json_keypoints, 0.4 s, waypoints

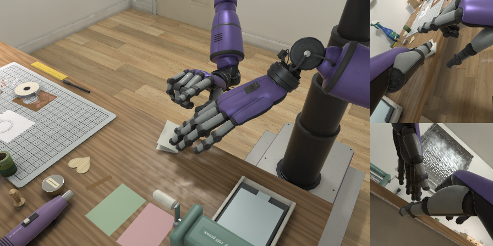R 435 -352 755, 93 1 -38, 38 0 93, 69, tips 99 44 214, 28 194 213, 9 83 160, -20 81 165, -58 85 162. L 445 -173 751, 12 5 -99, -67 74 -4, 51, tips 97 -182 130, 47 -250 172, 8 -268 179, -31 -253 170, -69 -212 153. Camera 1086 92 1438, -61 -43 -67, -58 82 1
{"right": {"points": [323.9, -353.4, 799.8, 418.3, -352.1, 713.5, 451.7, -352.5, 795.5], "thumb": [99.3, 43.9, 213.9], "index": [27.8, 194.4, 212.8], "middle": [9.3, 82.9, 160.5], "ring": [-19.7, 81.3, 164.9], "little": [-58.2, 85.5, 162.4]}, "left": {"points": [430.8, -178.9, 869.7, 421.5, -146.7, 749.1, 469.2, -199.1, 752.3], "thumb": [96.5, -182.1, 130.2], "index": [46.9, -250.0, 171.6], "middle": [7.6, -268.4, 178.8], "ring": [-31.1, -253.5, 170.3], "little": [-69.2, -212.2, 153.1]}}

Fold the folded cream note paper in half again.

{"right": {"points": [323.1, -352.1, 799.5, 408.5, -352.5, 689.4, 460.7, -352.0, 821.1], "thumb": [27.7, -19.0, 216.3], "index": [26.9, 181.8, 217.4], "middle": [10.3, 76.7, 130.1], "ring": [-17.1, 69.7, 117.6], "little": [-36.7, 68.0, 105.8]}, "left": {"points": [429.1, -179.7, 869.0, 421.2, -146.5, 748.6, 468.5, -199.1, 751.9], "thumb": [95.5, -182.6, 130.2], "index": [47.5, -253.4, 167.2], "middle": [7.6, -267.7, 179.5], "ring": [-31.3, -253.1, 170.4], "little": [-69.9, -215.2, 149.3]}}
